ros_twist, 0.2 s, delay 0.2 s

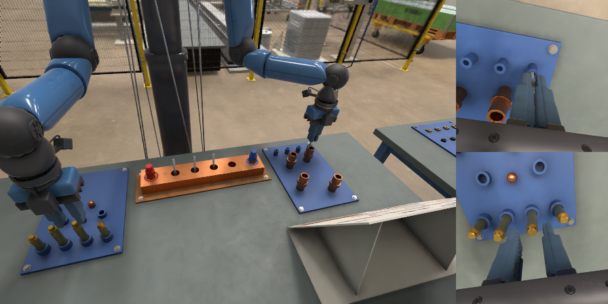R 570 -247 104, 0 0 -100, -1 100 0, 28. L 361 471 62, 0 0 -100, -1 100 0, 5. Base. Camera 912 -15 539, -72 22 -65, 25 97 5

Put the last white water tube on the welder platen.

right_twist: {linear: {x: 0.000, y: 0.000, z: 0.000}, angular: {x: 0.00, y: 0.00, z: 0.00}}
right_gripper: {position: 0.028}
left_twist: {linear: {x: 0.001, y: -0.022, z: 0.133}, angular: {x: 0.00, y: 0.00, z: 0.00}}
left_gripper: {position: 0.000}
cmd_vel: {linear: {x: 0.000, y: 0.000}, angular: {z: 0.00}}
